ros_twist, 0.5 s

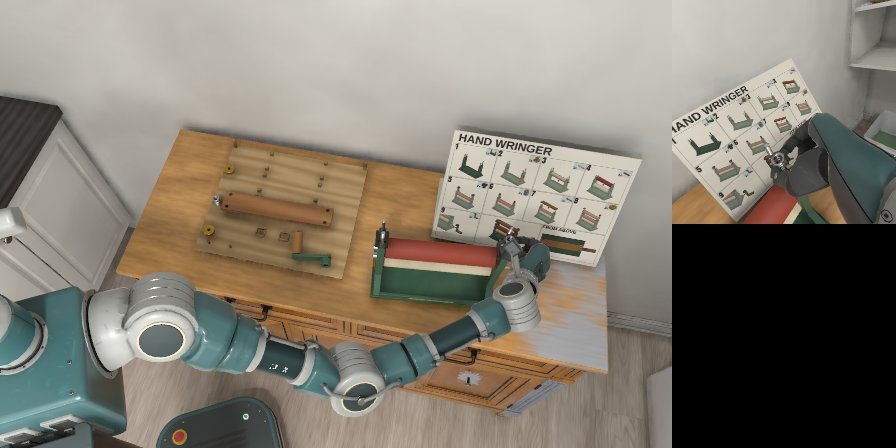R 136 -834 237, 77 3 -64, 4 -100 0, 6, tips 15 32 124, 15 61 125, 7 45 64, -10 42 56, -22 42 52. Base. Camera -254 -348 1256, 47 -12 -88, -29 -96 -2

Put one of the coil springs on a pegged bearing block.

twist: {linear: {x: 0.000, y: -0.001, z: -0.020}, angular: {x: 0.08, y: 0.02, z: 0.00}}
gripper: {position: 0.000}
thumb: {thumb_x: 0.000, thumb_y: 0.000, thumb_z: 0.000}
index: {index_x: 0.000, index_y: 0.000, index_z: 0.000}
middle: {middle_x: 0.000, middle_y: 0.000, middle_z: 0.000}
ring: {ring_x: 0.000, ring_y: 0.000, ring_z: 0.000}
little: {little_x: 0.000, little_y: 0.000, little_z: 0.000}
cmd_vel: {linear: {x: 0.000, y: 0.000}, angular: {z: 0.000}}
